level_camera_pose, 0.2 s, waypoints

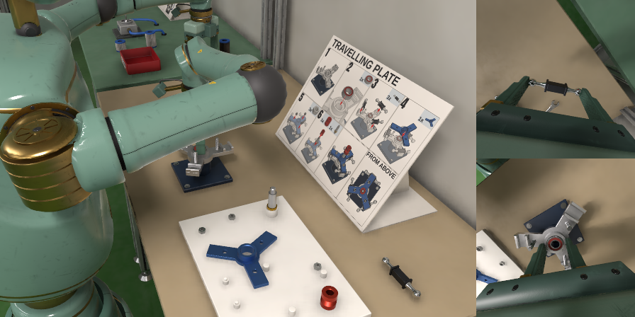R -88 567 906, 0 100 0, -9 0 100, 38. L -110 538 1371, 0 100 0, 59 0 81, 99. Base. Camera 640, 0 56 83, 100 0 0
R478642476500600500491500600038 L472635593500600500559500581099 B500500500

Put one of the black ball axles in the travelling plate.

R478641476500600500490500600029 L472634593500600500559500581095
